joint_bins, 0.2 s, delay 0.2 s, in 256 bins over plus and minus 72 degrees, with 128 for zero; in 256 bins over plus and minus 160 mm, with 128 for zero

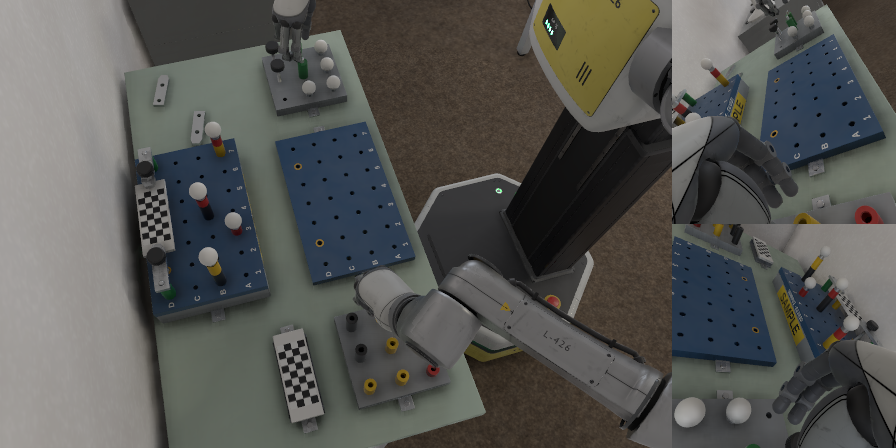R joints 32 87 -49 131 78 -39 -1, 504 -317 116, 0 0 -100, 60 80 0, 47, tips 14 20 134, 26 82 135, 6 83 135, -11 43 72. L joints 37 78 -52 127 86 -45 -20, 504 268 85, 0 0 -100, -33 94 0, 31, tips 15 -27 134, 26 -75 135, 6 -74 135, -11 -44 71. Torso joints 729. Base. Camera 656 526 946, -12 -44 -89, -96 26 0

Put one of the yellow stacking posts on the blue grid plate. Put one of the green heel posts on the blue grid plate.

128 127 128 128 126 127 130 99 128 129 128 128 126 128 128 125 128 128 128 128 128 128 128 128 128 128 128 77 128 128 128 128 128 128 128 128 128 128 128 128 128 128 128 128
